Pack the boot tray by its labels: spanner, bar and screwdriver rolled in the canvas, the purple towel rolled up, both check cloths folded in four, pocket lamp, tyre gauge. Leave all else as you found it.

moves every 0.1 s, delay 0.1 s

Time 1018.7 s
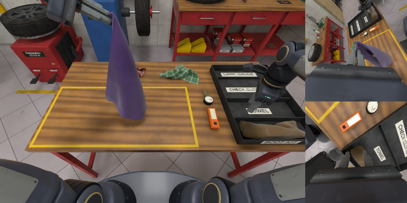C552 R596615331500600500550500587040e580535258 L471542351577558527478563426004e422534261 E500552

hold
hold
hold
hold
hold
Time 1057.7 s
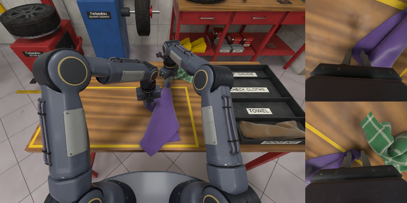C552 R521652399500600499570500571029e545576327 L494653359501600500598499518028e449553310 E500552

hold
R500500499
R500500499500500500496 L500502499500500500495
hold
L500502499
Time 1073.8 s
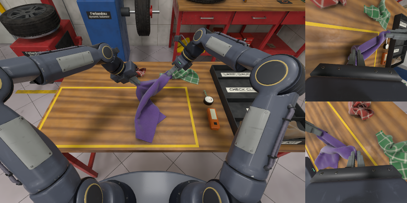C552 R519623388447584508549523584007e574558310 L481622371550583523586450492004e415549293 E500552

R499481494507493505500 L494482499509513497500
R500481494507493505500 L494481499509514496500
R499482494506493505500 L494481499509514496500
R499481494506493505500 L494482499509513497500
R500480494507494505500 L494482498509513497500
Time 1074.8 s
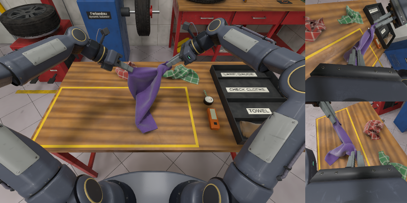C552 R516602381429569512523507597007e583553300 L476602371571568518561453437004e403554289 E500552

R499478492507493504500 L494479499508513497500
R499477491507493504500 L493478498509513496500
R498476490509493505500 L493477497510512496500e492510504
R498475489510492506500 L493475496511510495500
R498473489511491506500 L493473495512509495500
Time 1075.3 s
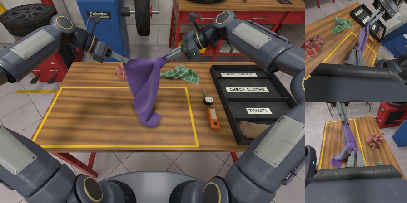C552 R514590377421560511509494599006e586552296 L473590371580559512540462417004e399558290 E500552

R498472489512491505500 L493473494512510495500
R497471488512491505490 L493473494512510495500
R496470487511491506500 L494472492512509494500
R496470487511491506500 L495471491511509494500
R497469486512491505500 L494470490511510495500
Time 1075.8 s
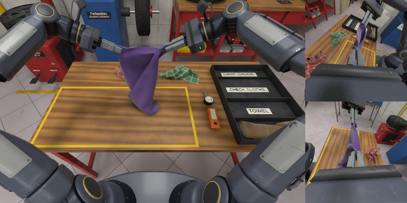C552 R512575371413549508494474596005e589551292 L469575368587548509521480404004e396560288 E500552

R497469486512491506500 L494470489512510495500
R496469485511491506500 L494469488512509494500
R496473487510492505500 L495472488510508495500
R496475488509493505500 L496475489509507495500
R498481491507494504500 L497481491507506497500
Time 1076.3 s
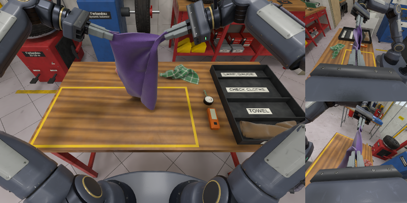C552 R509559364408538503483453587005e590550289 L466559363593538503504500400004e394561288 E500552

R498487493505496502500 L497487493505504498500
R499493496 L499493496503502499500
hold
hold
hold
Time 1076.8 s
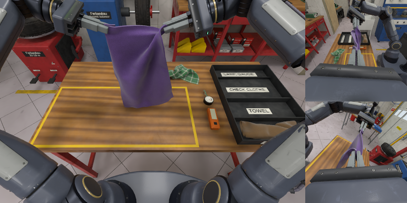C552 R508553361406535500480446582005e590550289 L465553360594534501498508400004e394561288 E500552

hold
hold
hold
hold
hold
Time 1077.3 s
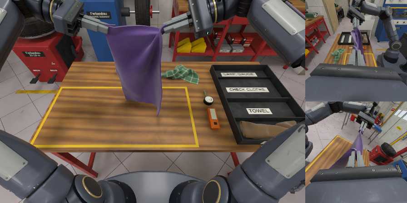C552 R508553361406534500480446582005e590550289 L465553360594534501498508400004e394561288 E500552

hold
hold
hold
R501499498497501501500 L500499499498500499500
R501500499492502503500 L499500499494499497500
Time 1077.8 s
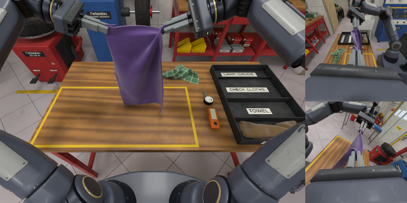C552 R508553361406534500480446582005e590550289 L465553360594534501498508400004e394561288 E500552

R502500500488503504500 L499500499491498496500
R502500500485504505500 L499501500489497495500
R501501500484504505500 L499501500488497495500
R501501500484504505500 L499500500487497495500
R501501500483505505500e500499499 L499500501487497495500
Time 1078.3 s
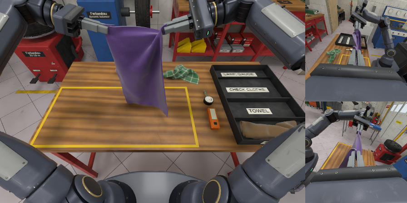C552 R508553361404528498488463592005e591551290 L465553361596528500502493400004e393563288 E500552

R501501500483505505500e500499498 L499500500487497495500
R501501500483504505500e501500500 L499500500487497495500
R502501500483504504500 L500501500487497495500
R501502500482503504500 L500502500486497496500e496505501
R501502500482502503500 L499502500485498497500
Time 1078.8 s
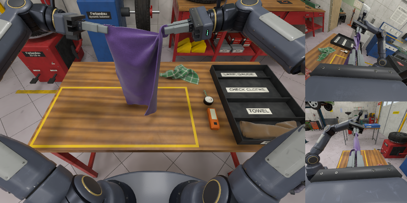C552 R508554362402518499499497600005e592550288 L464554361599517500506466406004e391564287 E500552

R501502501483502503500 L500502501485499497500
R501502501483502503500 L500502501485499497500
R501503501482502503500 L500503500485498497500
R501502501482502503500 L500503500485498497500
R501502501482502503500 L500502501484498497500
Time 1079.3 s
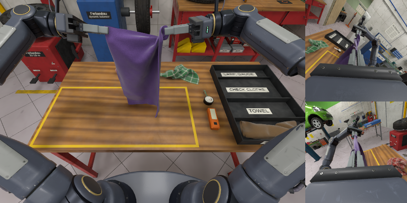C552 R508556363401511498502531595005e592551290 L464556362599511499506440420004e390566288 E500552

R500502501482501503500 L500502501484499497500
R500503501482501502500 L500502501485499497500
R500502501482502502500 L500502500485498497500
R500502500483502503500 L500502500485498498500
R500501500482502503500 L500501500485499498500
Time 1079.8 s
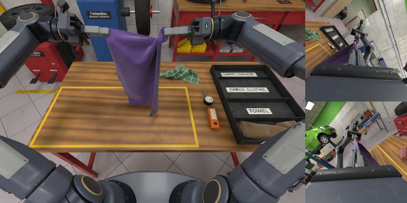C552 R508557364400506499503562579005e592552291 L464557363600505500504419441004e390566287 E500552

R501502501482501501500 L500501501484499499500
R501502500482500500500 L500502501484499500500
R501502500482501500500 L500502500484500500500
R500502500483501500500 L500502500484500500500
R500502500482501500500 L500502501483499500500
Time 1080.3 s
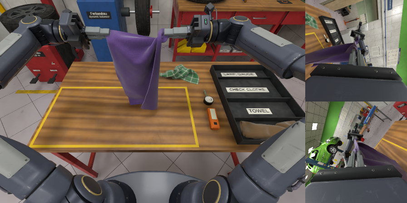C552 R508559365400503500503585553005e591552291 L464559364600503501503405468004e391565287 E500552

R500501500482500500500 L501502501484499500500
R501501500481500500500 L501502500484500500500
R501502501482501500500 L500501500484500500500
R501502501482501500500 L500501501483499500500
R500502500482501500500 L500502500483499500500
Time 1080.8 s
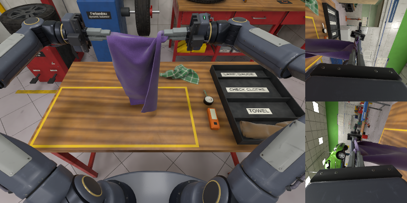C552 R508560366400503500503598521005e590551292 L464560365600503500503400499004e392563288 E500552

R501501500482501500500 L500502500484499500500
R501501500482500500500 L500501500484500500500
R501501501482500500500 L500501501484500500500
R501502501482501500500 L500502501484499500500
R500501500482501500500 L500502500483499500500
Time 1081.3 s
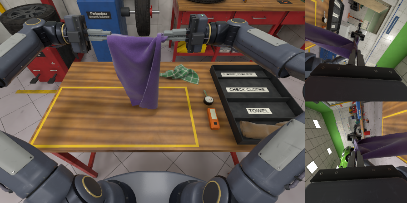C552 R508561367400504499504599487005e589551292 L464561366600503500503405530004e394562289 E500552

R500500499482501500500 L501501500483499499500
R501501500482501500500 L501500501484499500500
R500501500482500500500 L500500500484500500500
R500500501484500501500 L500500500486500500500
R501501501486501500500 L500501500487499500500
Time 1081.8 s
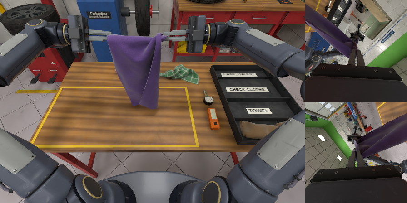C552 R508562368400504500504590457005e588551293 L464562367600503501502417556004e395561289 E500552

R501501500489501500500 L501500500490500500500
R500499499492500500500 L500500499493500500500
R500499499 L500500499
R500500498499500500500
R501500498
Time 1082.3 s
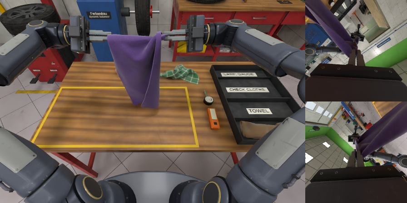C552 R508562368400504499503579439005e587551293 L464563368600503501502429571004e396561289 E500552

R501499499
L500499499
hold
hold
hold
